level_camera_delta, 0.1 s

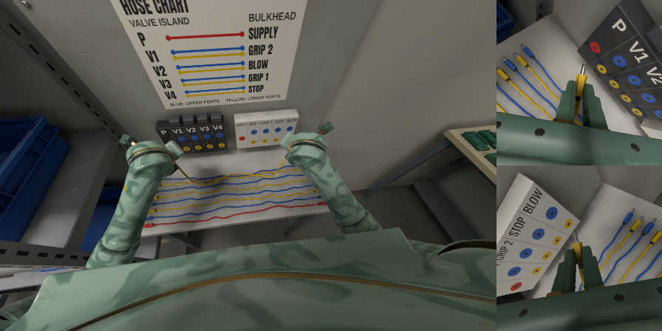R 159 450 364, 13 73 67, 82 31 -49, 11. L -261 450 314, -27 77 58, 73 -23 64, 11. Base. Camera 635, 0 84 54, 100 0 0

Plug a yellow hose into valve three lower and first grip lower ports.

R452496503491476489489 L546496512491523506489 B500500500
